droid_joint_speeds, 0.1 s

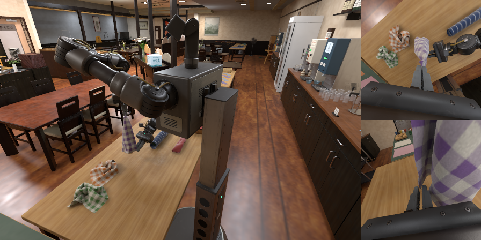R joints 46 23 -90 98 -22 -4 43, 374 93 152, -5 88 -47, 100 5 0, 8. L joints 117 17 -106 123 -69 17 162, 418 111 402, -1 0 -100, -56 -83 0, 2. Torso joints 911. Base. Camera -363 745 841, 48 -76 -45, -84 -54 0

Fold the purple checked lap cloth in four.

[0.02, -0.02, 0.01, -0.06, -0.01, 0.04, 0.00, 0.92, 0.00, 0.00, 0.00, 0.00, 0.00, 0.00, 0.00, 1.00, 0.000, 0.000, 0.000, 0.00]
